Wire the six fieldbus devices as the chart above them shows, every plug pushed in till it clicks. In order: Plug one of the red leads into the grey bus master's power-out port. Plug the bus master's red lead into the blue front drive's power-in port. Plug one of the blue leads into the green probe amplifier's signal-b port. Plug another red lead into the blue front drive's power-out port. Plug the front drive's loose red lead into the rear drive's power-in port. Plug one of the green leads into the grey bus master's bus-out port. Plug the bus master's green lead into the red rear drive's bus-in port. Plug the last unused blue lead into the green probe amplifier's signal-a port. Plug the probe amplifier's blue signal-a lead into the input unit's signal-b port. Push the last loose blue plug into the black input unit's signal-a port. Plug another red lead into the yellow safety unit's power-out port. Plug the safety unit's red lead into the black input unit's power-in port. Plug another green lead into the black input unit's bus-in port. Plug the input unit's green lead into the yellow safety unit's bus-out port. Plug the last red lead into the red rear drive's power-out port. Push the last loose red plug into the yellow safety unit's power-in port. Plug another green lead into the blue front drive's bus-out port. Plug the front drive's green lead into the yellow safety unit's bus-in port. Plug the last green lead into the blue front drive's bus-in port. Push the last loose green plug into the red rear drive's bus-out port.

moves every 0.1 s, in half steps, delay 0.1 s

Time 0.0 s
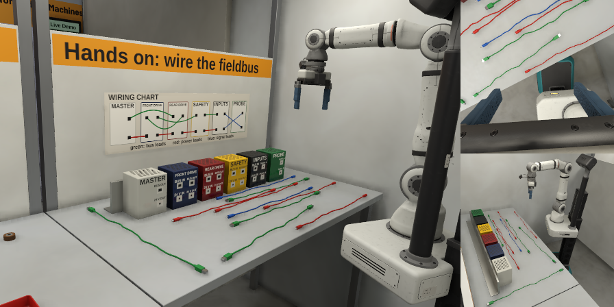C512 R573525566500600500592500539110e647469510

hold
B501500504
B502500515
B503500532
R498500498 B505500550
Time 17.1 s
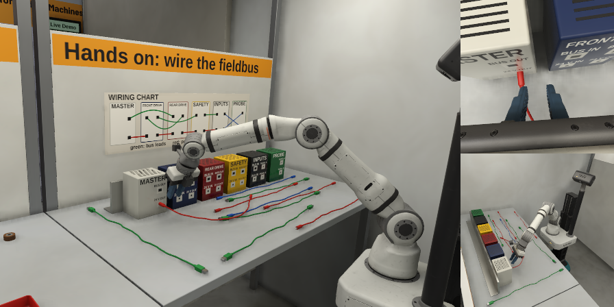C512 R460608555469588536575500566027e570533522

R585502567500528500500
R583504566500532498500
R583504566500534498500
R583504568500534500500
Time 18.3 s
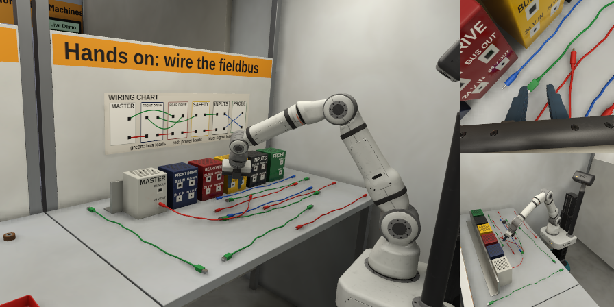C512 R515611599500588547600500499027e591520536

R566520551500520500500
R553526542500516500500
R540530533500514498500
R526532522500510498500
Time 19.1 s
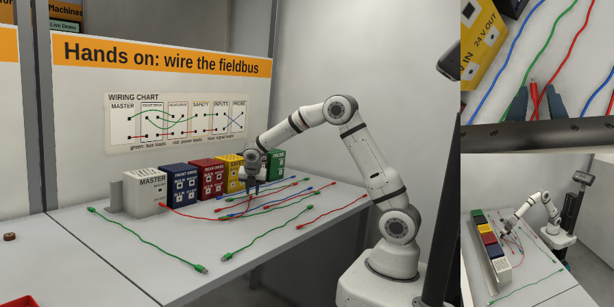C512 R531622612509588546598500481027e592521543

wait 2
R502500502500500500479
R504500506
R503500508
R503500508
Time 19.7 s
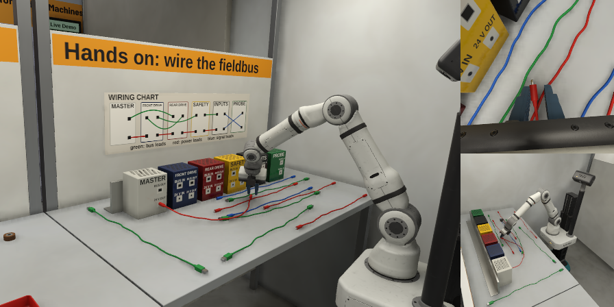C512 R531622613509588546598500481011e593521543

R503500508500498500500
R503500510
R503498510
R503500508500498500500
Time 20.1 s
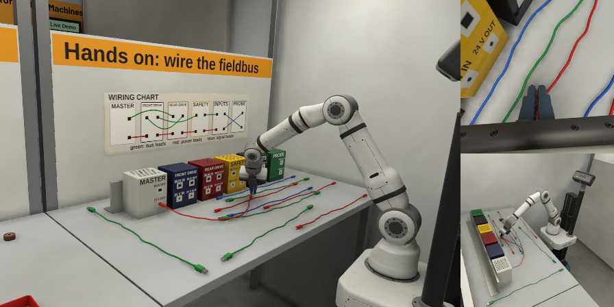C512 R532622616509588546598500482003e593522544

R505500508
R505500510500498500500
R503500510
R503500510500498500500
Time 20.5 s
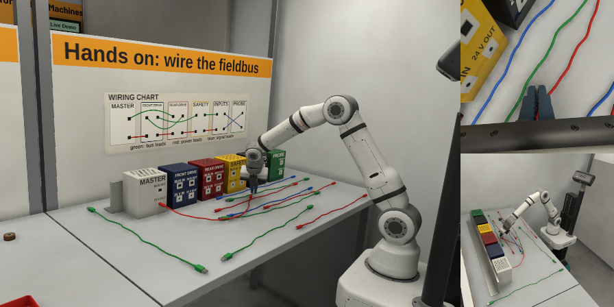C512 R533622618508588546599500484003e593522545

R503500508
R505500508502498502500
R503502510
R503502510500498500500
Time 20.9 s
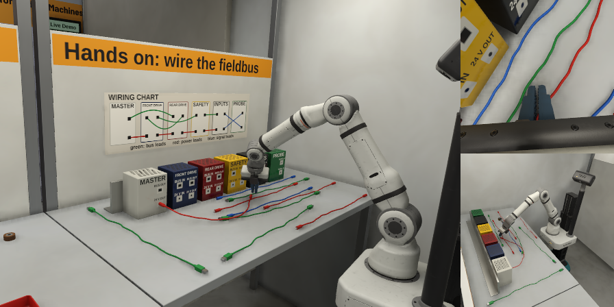C512 R534622620506588547599501485003e594522546

R503502508
R505504508500498500500
R504506506
R502508504
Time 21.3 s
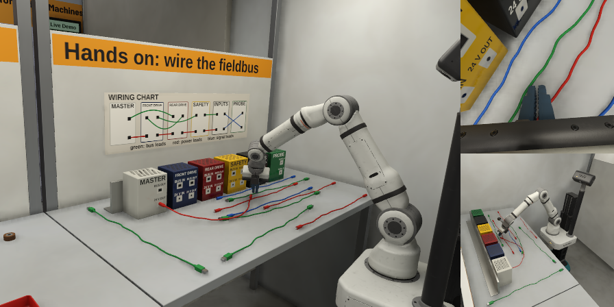C512 R534623622506588547599501486003e594522547

R500510502
R500510500
R500508500
R500506500
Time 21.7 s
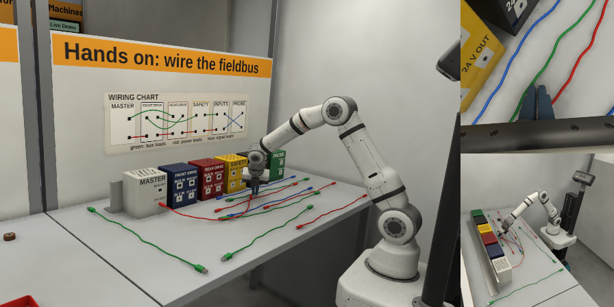C512 R534625622506588547599500486003e593523548

R500506500
R500506500
R500506500
R500508500
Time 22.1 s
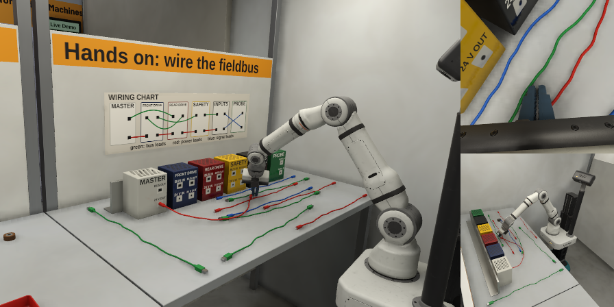C512 R534626622506588547599501486003e593523548

R500500500
hold
hold
hold
hold
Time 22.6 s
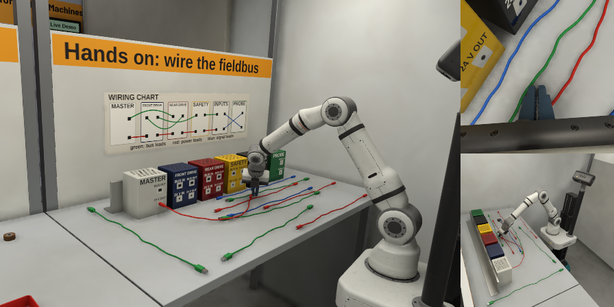C512 R534626622506588547599500486003e593523548

hold
R486498501500498500522
R474498500
R479500488
R490500477
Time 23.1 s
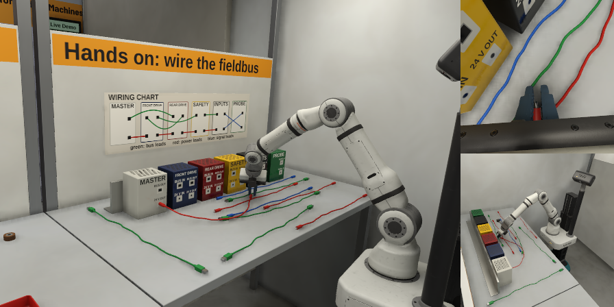C512 R531626621506588547599500487019e591524548

R496500470
R494500467
R496500468
R496500470500500500475
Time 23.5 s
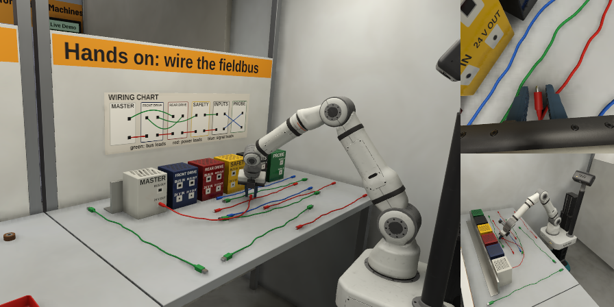C512 R530626614506588547599500487025e591523544

R497500482
hold
hold
R500500500
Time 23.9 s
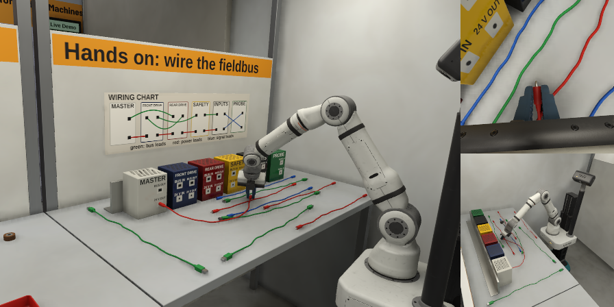C512 R529626612506588547599500487011e591522543

hold
hold
hold
R500500500500500500517
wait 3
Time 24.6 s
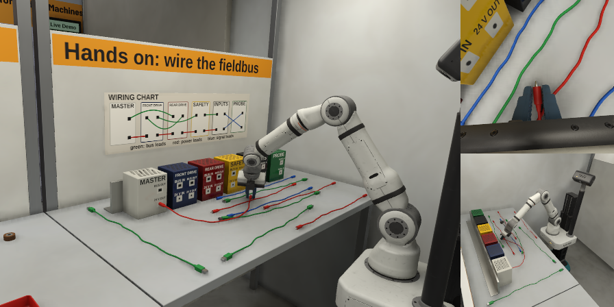C512 R529626612506588547599500487024e591522543

hold
hold
hold
R500484500
R500466500
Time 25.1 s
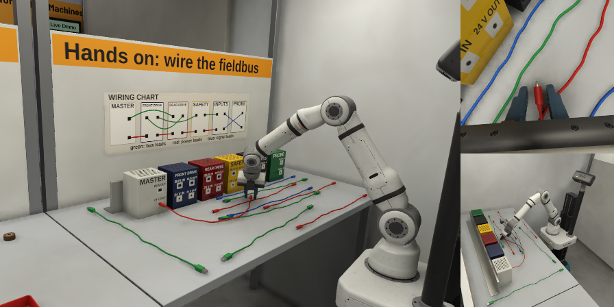C512 R529625612506588547599500487027e592522543

R502470498
hold
hold
hold
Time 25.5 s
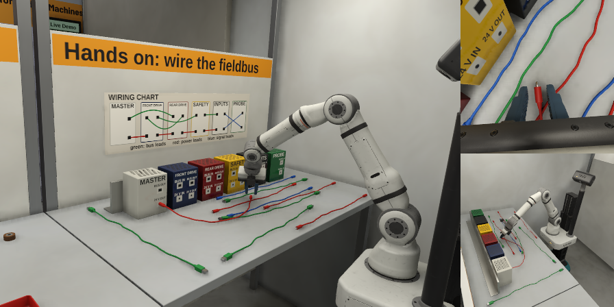C512 R529621612506588547599500487027e593521542

R500500504
R499502508500498500500
R501506508
R502508504500496500500
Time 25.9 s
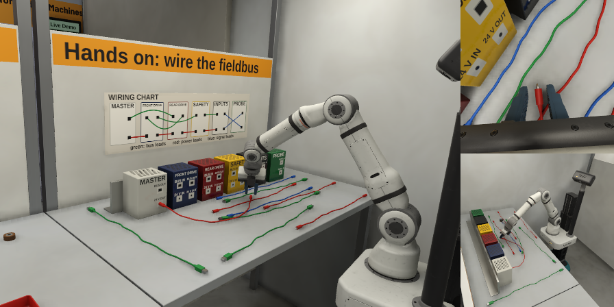C512 R529622613505588547599500488027e593521543

R502510502500496500500
R500512502500496500500
R500512500
R500510500
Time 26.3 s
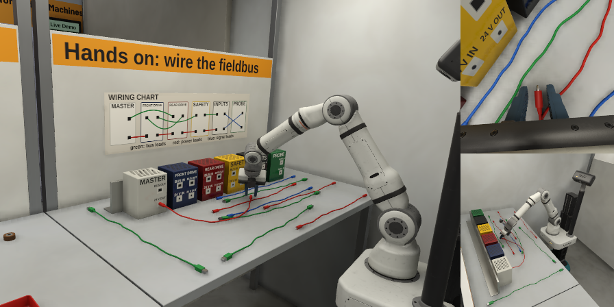C512 R529624613504588547600500491027e592522543

R500508500
R500508500
R502508498
R502506498
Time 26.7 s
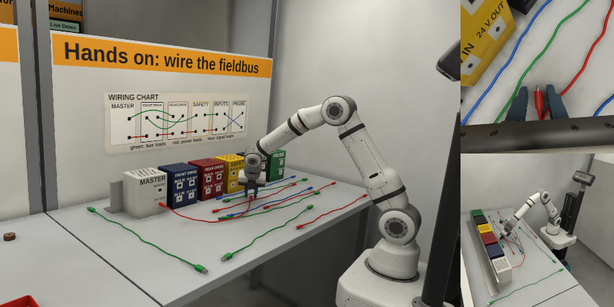C512 R529626613504588547600500491027e592522544

R500500500
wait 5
R500498500
R500498498
R499498486
R498500476500500500472
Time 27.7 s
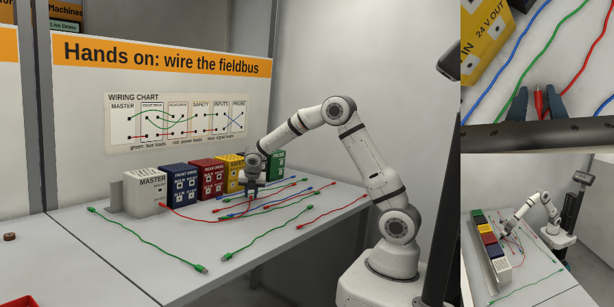C512 R529626613504588547600500491027e592522543

R499500482
hold
hold
hold
